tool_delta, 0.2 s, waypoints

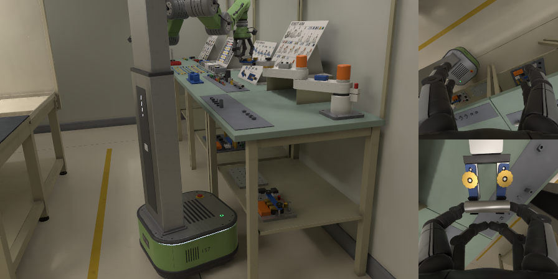R 163 181 1936, 0 100 0, -68 0 -74, 70, tips 19 -45 147, 18 42 147, -18 7 140, -18 -7 140. L -391 204 2209, 0 100 0, 27 0 96, 126, tips 18 74 147, 18 -74 147, -18 -74 147, -18 74 147. Base. Camera 1196, -1 30 95, 100 4 0

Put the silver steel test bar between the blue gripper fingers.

R500500500500500500501t500499500i500501500m500501500r500499500 L500500500500500500500
